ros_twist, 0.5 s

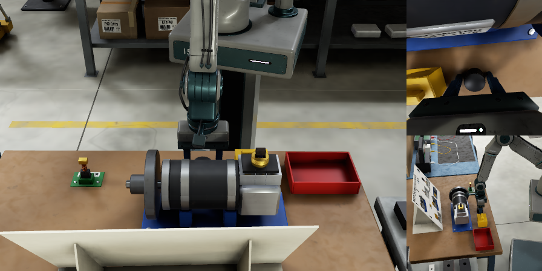R 497 72 13, 0 0 -100, 28 -96 0, 58. Camera 1317 315 741, -77 -23 -60, -29 96 0

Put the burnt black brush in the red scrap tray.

twist: {linear: {x: 0.000, y: 0.004, z: 0.041}, angular: {x: 0.00, y: 0.00, z: -0.01}}
gripper: {position: 0.058}
